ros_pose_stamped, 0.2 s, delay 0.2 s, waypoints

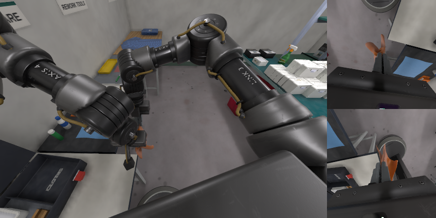R 454 -3 220, -19 7 -98, -29 -96 -1, 3. L 350 29 218, 20 -6 -98, 29 96 0, 2. Base. Head -17 48. Camera 122 -25 670, 64 -20 -74, -29 -96 0
right_pose: {position: {x: 0.4537, y: -0.0027, z: 0.2202}, orientation: {x: -0.984, y: 0.147, z: 0.102, w: 0.020}}
right_gripper: {position: 0.0034}
left_pose: {position: {x: 0.3497, y: 0.0291, z: 0.2176}, orientation: {x: 0.145, y: 0.984, z: -0.013, w: 0.105}}
left_gripper: {position: 0.0023}
base: {forward: 0.0000, left: 0.0000, turn_left: 0.000}
head: {pan: -0.299, tilt: 0.841}

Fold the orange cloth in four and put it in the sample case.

right_pose: {position: {x: 0.4563, y: -0.0007, z: 0.2183}, orientation: {x: -0.984, y: 0.149, z: 0.102, w: 0.016}}
right_gripper: {position: 0.0011}
left_pose: {position: {x: 0.3527, y: 0.0314, z: 0.2165}, orientation: {x: 0.143, y: 0.984, z: -0.015, w: 0.102}}
left_gripper: {position: 0.0046}
base: {forward: 0.0002, left: 0.0000, turn_left: 0.147}
head: {pan: -0.296, tilt: 0.841}
